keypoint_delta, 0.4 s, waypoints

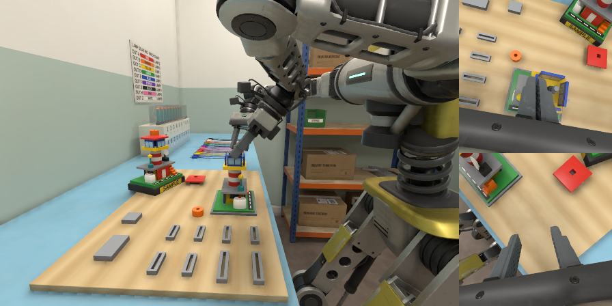R 35 149 773, -27 87 -42, -84 0 54, 42. L 15 121 538, -61 79 4, 6 0 100, 3. Base. Camera 274, 0 22 98, 100 0 0

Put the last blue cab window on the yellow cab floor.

R500500500500501500500500499 L500503500500500495500500504 B500500500
